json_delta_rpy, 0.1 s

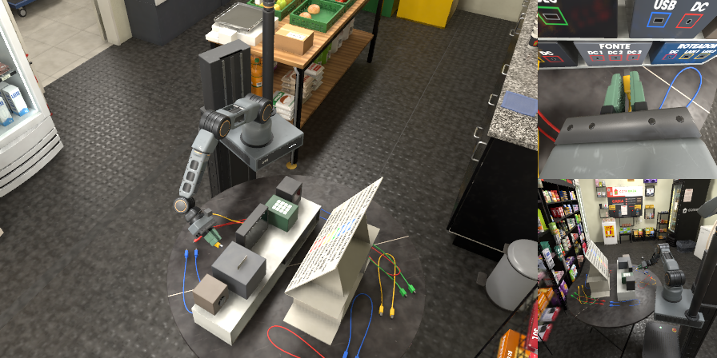R 392 -478 121, 87 14 -48, 30 -92 26, 12. Base. Camera 1315 -996 1535, -53 45 -72, 64 77 1

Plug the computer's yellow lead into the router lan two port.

{"arm": {"grip": 0.00}, "base": {"forward": 0.0, "left": 0.0, "turn_left": -0.1}}
